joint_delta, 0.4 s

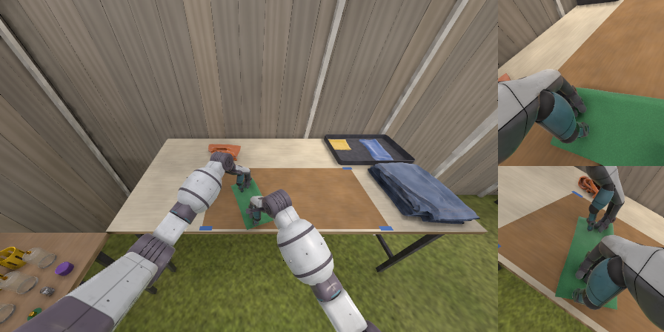R joints 16 13 -25 112 14 -82 24, 544 -25 826, -16 15 -97, 97 18 -14, 22, tips 21 37 153, 30 79 155, 6 79 155. L joints 43 13 -31 75 41 -72 -4, 742 26 826, -22 -8 -97, -82 55 14, 22, tips 21 -37 153, 30 -79 155, 6 -80 155. Torso joints 564. Base. Head 0 42. Camera 117 -1 1551, 74 0 -67, 0 -100 0

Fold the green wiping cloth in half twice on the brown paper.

R500491473503483498524502t500500500i500500500m500503501 L512483488479514499472502t500500500m500497501 B500500500 E500500
